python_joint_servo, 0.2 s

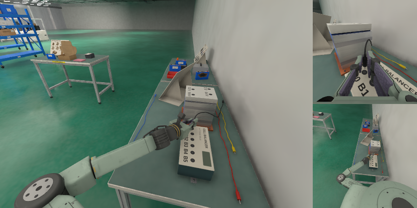R joints -85 82 95 124 145 18 -47, 811 53 130, 89 -42 -21, -43 -90 0, 12. Torso joints 618. Base. Head 21 32. Camera 240 33 570, 79 31 -52, 36 -93 0
arm.servo_j([-1.489, 1.429, 1.652, 2.156, 2.538, 0.318, -0.823])
arm.gripper.move(0.012)
torso.move(0.618)
base.move(0.000, 0.000, 0.000)
head.move(0.369, 0.551)

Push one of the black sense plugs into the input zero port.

arm.servo_j([-1.491, 1.420, 1.654, 2.154, 2.544, 0.318, -0.820])
arm.gripper.move(0.000)
